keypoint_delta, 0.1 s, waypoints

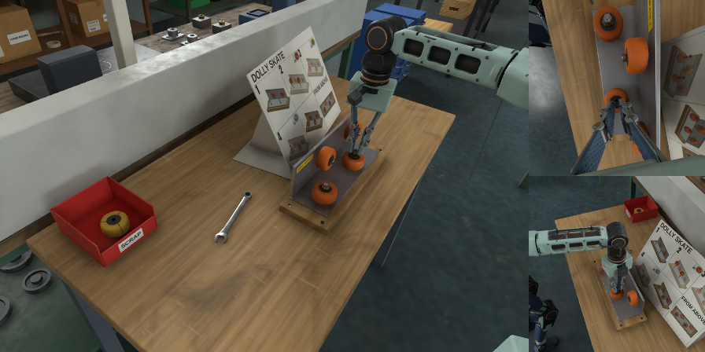R 263 516 739, 0 100 0, -90 0 44, 12. Camera 615, 3 65 76, 100 -5 0

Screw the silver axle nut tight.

R500500500482500488519500510
